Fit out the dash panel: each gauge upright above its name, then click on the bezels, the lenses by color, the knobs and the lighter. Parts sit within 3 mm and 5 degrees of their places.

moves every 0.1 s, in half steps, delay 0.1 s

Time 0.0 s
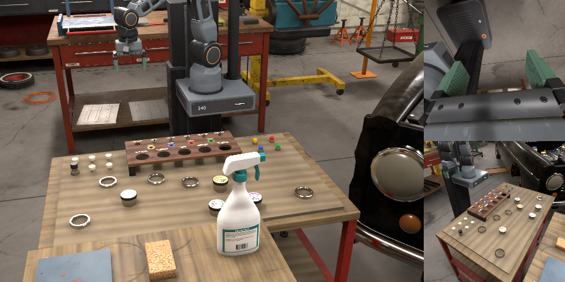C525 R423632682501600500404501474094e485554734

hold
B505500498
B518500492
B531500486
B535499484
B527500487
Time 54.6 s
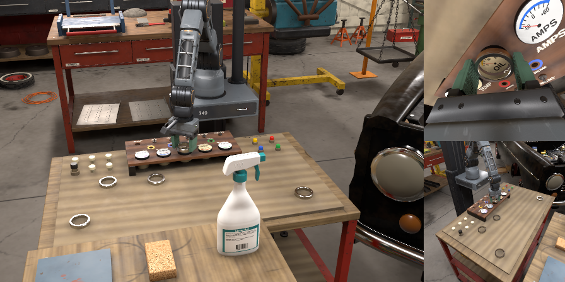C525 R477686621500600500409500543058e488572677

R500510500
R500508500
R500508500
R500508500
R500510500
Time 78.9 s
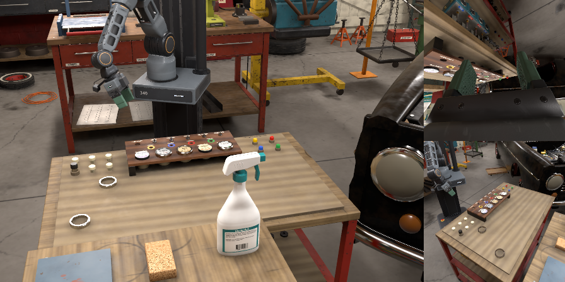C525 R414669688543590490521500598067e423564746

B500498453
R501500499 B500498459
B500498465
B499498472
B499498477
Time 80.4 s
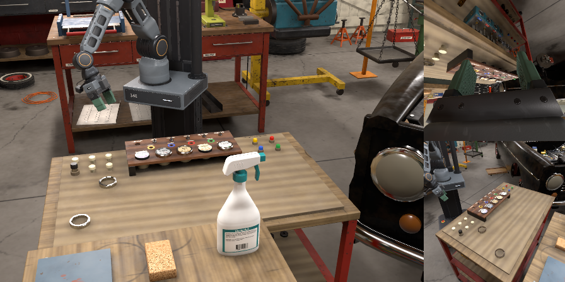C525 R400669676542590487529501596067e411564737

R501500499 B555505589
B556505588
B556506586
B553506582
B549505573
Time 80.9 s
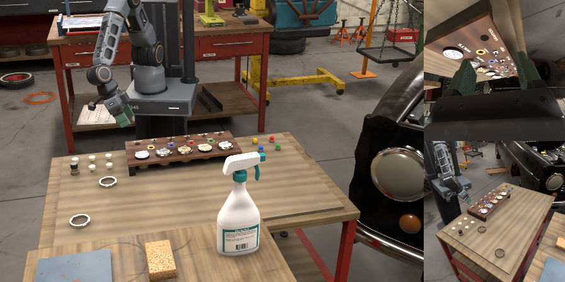C525 R428669640544590500499500600067e420564703

B543505562
B536504552
B528503538
R499498501 B519503523
B509502510
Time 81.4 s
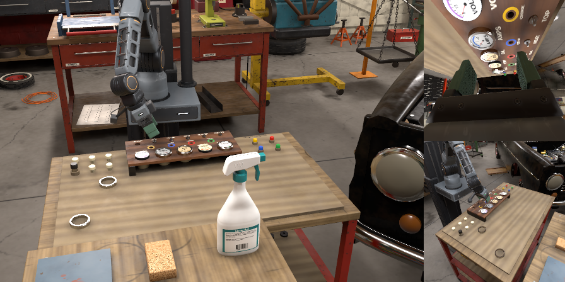C525 R452669622543590509480500598067e433564679

R496498501
hold
hold
hold
hold
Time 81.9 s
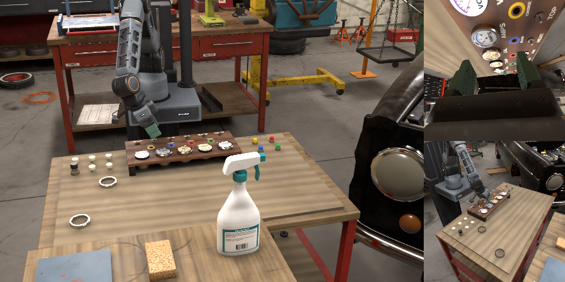C525 R452669620543590509479500598067e434564677

R486504488500496503509 B500500500
R468508475498486507500
R442518456495468515500
R420524438492450524500
R407530428486436529500
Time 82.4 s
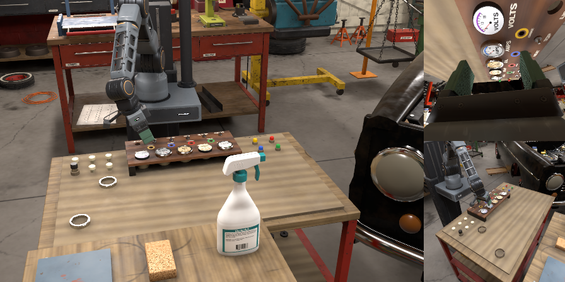C525 R443672613534593513462501593076e433567672

R401534423479430530500
R402542425477430528500
R409550426478436523500
R430558437480450516500
R453560453483464511500
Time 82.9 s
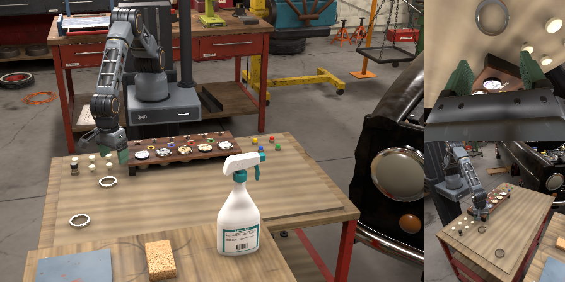C525 R418683593504600506416500554076e428581659

R475548474490480507500
R490534490496492504500
R499518499
hold
hold
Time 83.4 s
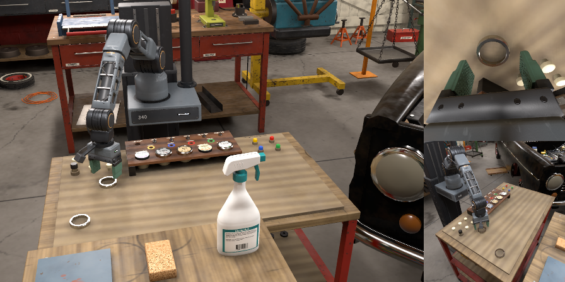C525 R413693588500600500409500542076e425589653

R500510497
R502522496
R502530496
R500532497499500499469
R500528500
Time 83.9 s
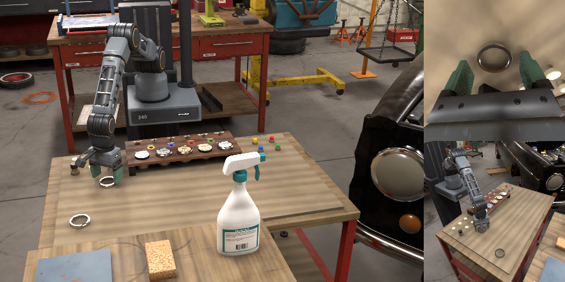C525 R414698588500600500409500542076e425591652

R500520500
R500510500
hold
hold
hold
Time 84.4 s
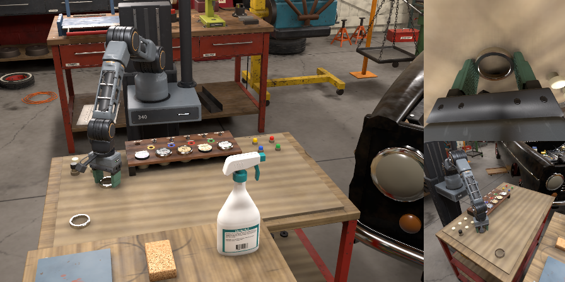C525 R413701588500600500409500542059e424594650

hold
R500486500
R500470500
R504452504
R511440512
R530432529
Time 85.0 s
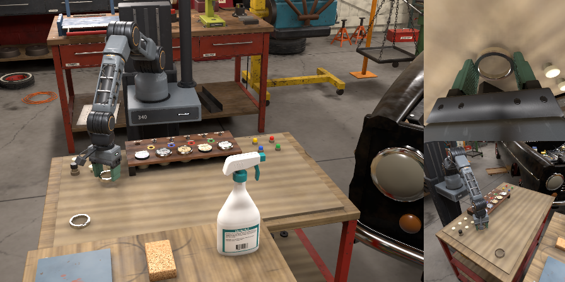C525 R414694588500600500409501542059e425590652

R551436548
R566456561
R571480567
R569496564
R559502557
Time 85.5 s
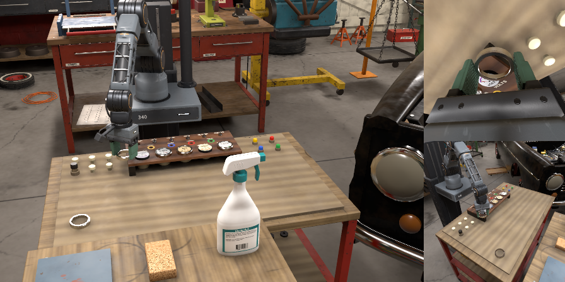C525 R429682603500600499409500542059e432574664

R548504545
R537506534
R523508522
R512508513
R505506506
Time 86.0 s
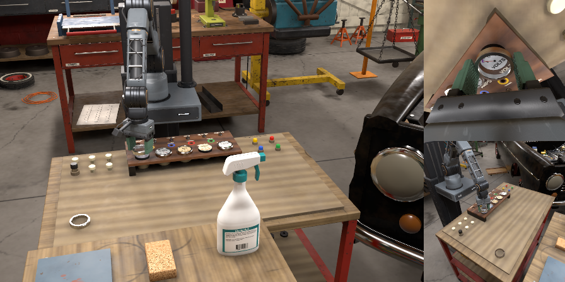C525 R439683613500600500409500542059e438569670

hold
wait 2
R500502500
R501506499
R501508499
R501510499
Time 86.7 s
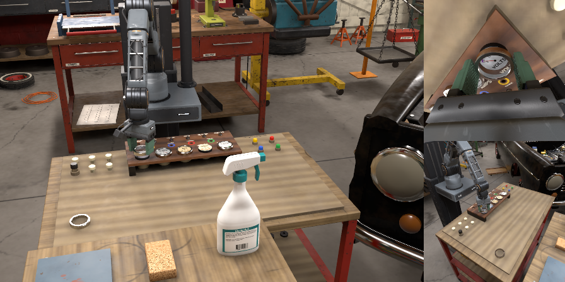C525 R440685613500600500409500542059e438570669

R501510499
R500510500
R500510500
R500510500
R500510500
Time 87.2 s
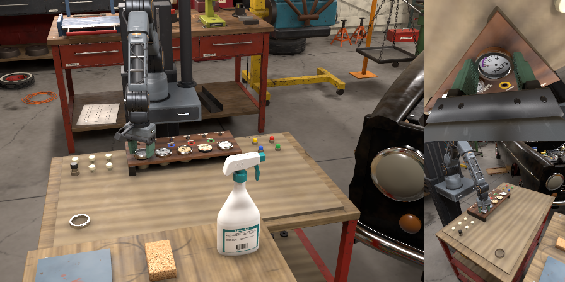C525 R440687613500600500409500542059e438571667

R500508500
R500508500
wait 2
R500504500500500500515
R500502500500500500508
hold
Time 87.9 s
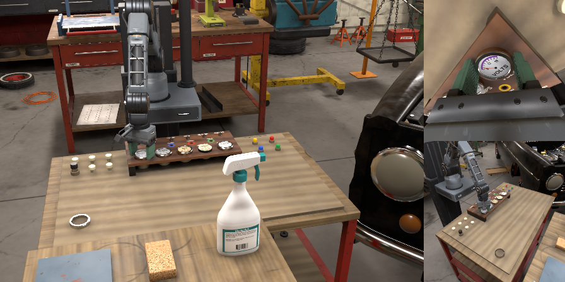C525 R440689613500600500409500542059e438572667

hold
hold
hold
hold
hold
R499492501
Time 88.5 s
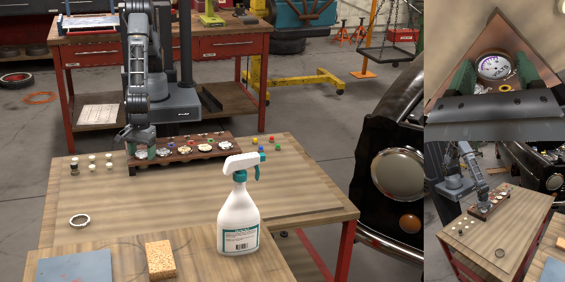C525 R440689613500600500409500542067e438572666

R499484501
R500476500
R497474494500502500509
R487476471504518499500
R476480445510538493500
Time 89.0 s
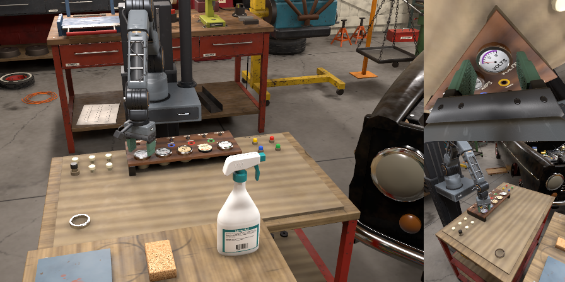C525 R440684613500600500410500543067e438570669

R473488424515562486500
R470492413516582482500
R469494408515590481500
R466494406512590478500
R466496406506590475500
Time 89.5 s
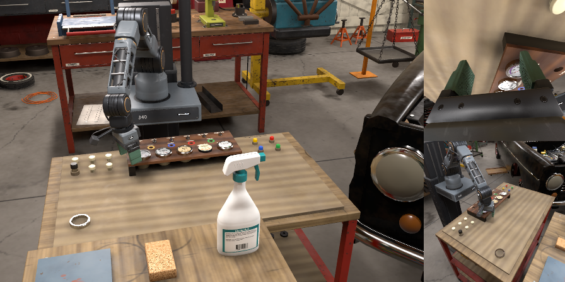C525 R433681592515598508451500587076e431582657

R463496405502592473500
R462496407497592473500
R458496408491590473500
R455496408487590477500
R453496407484592480500
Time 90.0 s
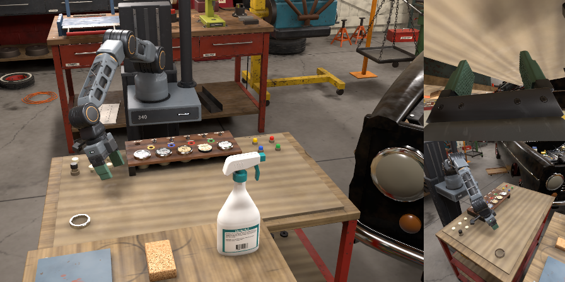C525 R423680567539591486535499594076e421598649

R453496407479592481500
R448500406476592484500
R445510406475588488500
R449520411475582494500
R461530429479564498500
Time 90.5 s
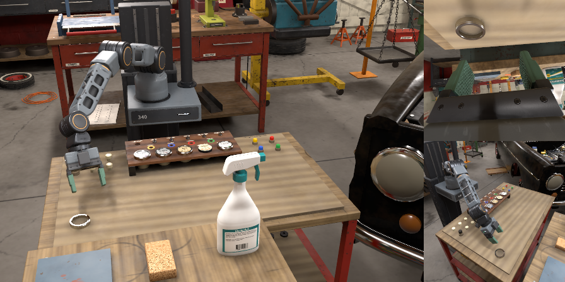C525 R409680541522579443594499535076e418607646

R473534451484542501500
R485534473491522503500
R495528486496510501500
R499516496
hold
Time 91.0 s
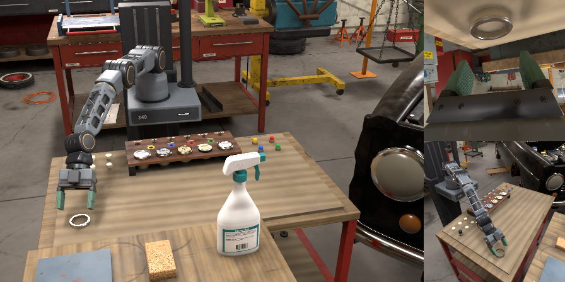C525 R403689530501572431600499500076e420623642

R500500500
hold
R501502499
R504512502
R506522503
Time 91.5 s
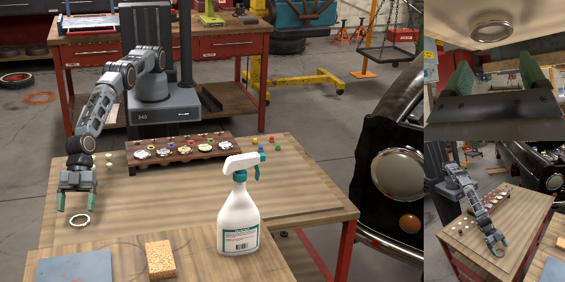C525 R403690530500572430600500500076e420623642

R506532503
R503534500501500501470
R503528500
R501522501
hold
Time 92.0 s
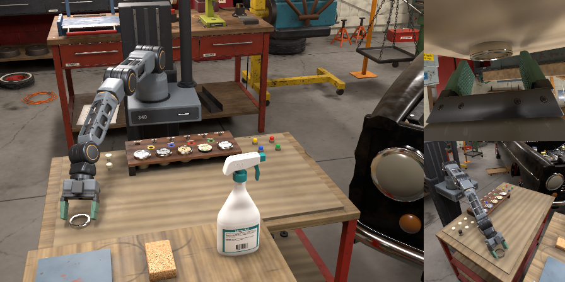C525 R404698530500572431600500500074e420628642

R500504500
hold
hold
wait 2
R500486500
R501470501500498500500
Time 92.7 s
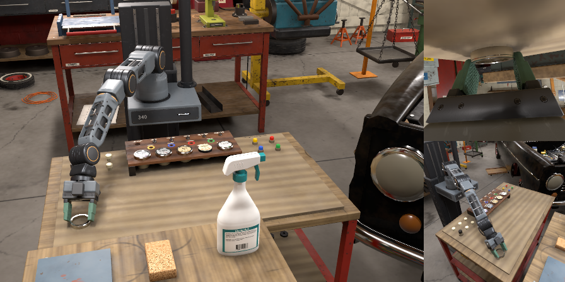C525 R404699530500572431600500500058e420630641

R507446507500494500500
R516428517500490500500
R543422540500484500500
R567432563500476500500
R581452578501472499500
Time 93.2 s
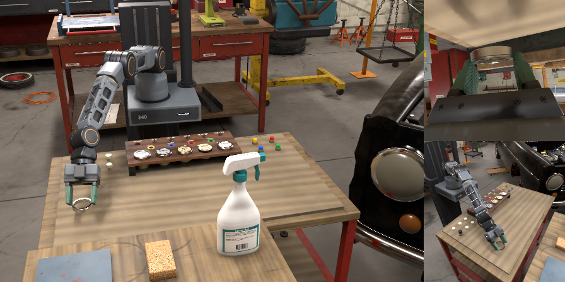C525 R408684534505572430600501508058e421610644

R585474582501470499500
R591490585501468499500
R596498591501466499500
R598500592500464500500
R598502592500462500500
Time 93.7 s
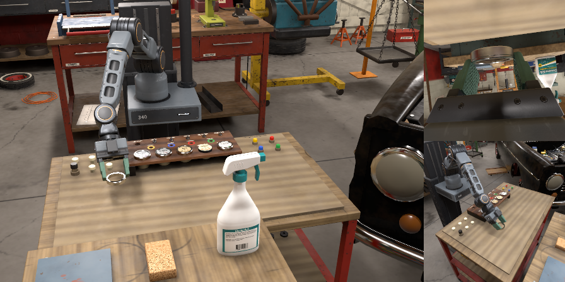C525 R431676557524572435594500534058e428586655

R598504592501462499500
R598504592501462499500
R596502594500462500500
R596502594500462500500
R596502594501462499500
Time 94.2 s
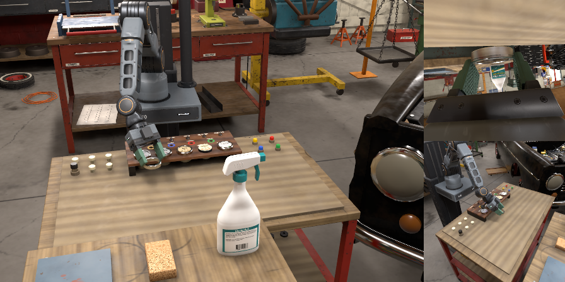C525 R457676582544572446577501564058e436574664

R596502594503464500500
R596502594500466500500
R595504592501468499500
R589506586501474499500
R581508578501478499500
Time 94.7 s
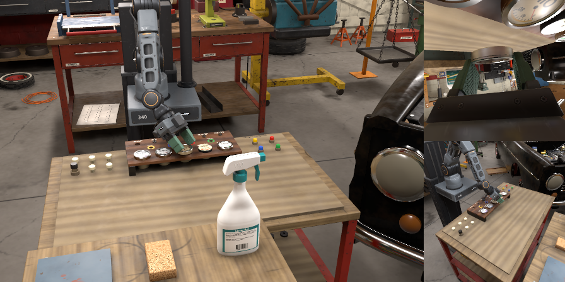C525 R482677608559572463553501585058e445568672

R565512563500484500500
R547516547500490500500
R532516531
R518516516
R507510507
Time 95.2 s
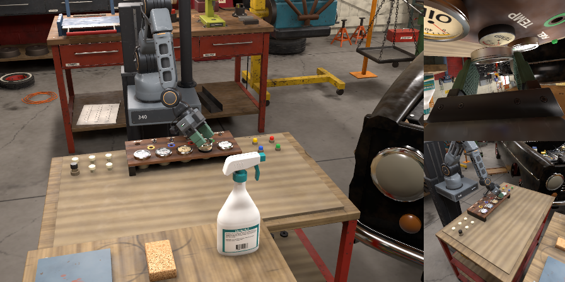C525 R498680623563572470542501591058e453568675

hold
hold
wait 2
R499502501
R497504503
R497504506
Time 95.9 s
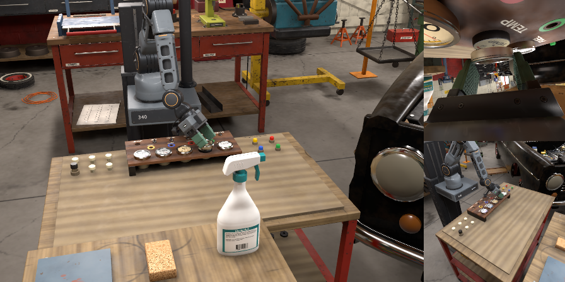C525 R498681624563572471542500591058e454568674

R497504506
R497506503
R499508499
R500510500
R500510500
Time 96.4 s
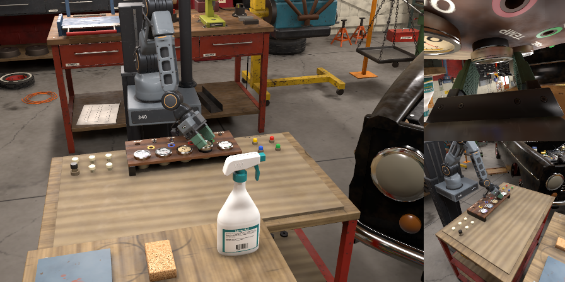C525 R498683625563572471542500591058e454569673

R500510500
R500508500
R500508500
R500508500
R500506500
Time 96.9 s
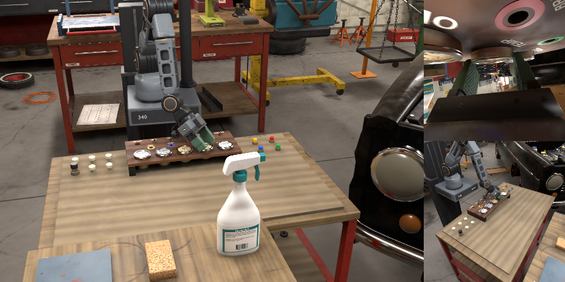C525 R498685625563572471542500591058e455571671

hold
hold
R500504500500500500514
R500502500500500500509
hold
hold
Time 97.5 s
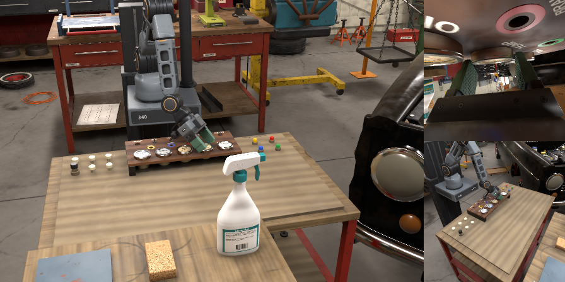C525 R498686625563572471542500591067e455571671

hold
hold
hold
hold
R500492500
R500484500
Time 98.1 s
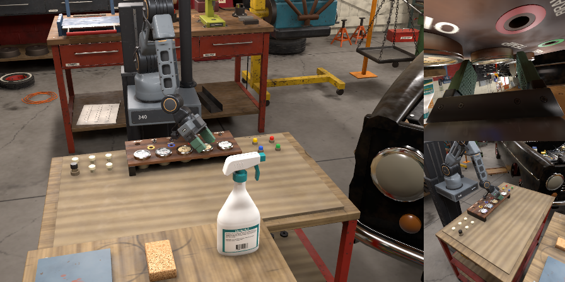C525 R498686625563572471542500591067e455571671

R499478501
R504474502500496500468
R527478508503486506500
R553486516504472510500
R569494523505458514500
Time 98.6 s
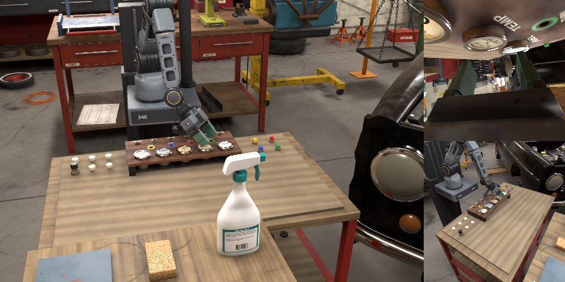C525 R502680627563574476535501594067e454567675

R573498528505446517500
R574498529504438521500
R574500529499432525500
R577504532495422527500
R580504535491414528500
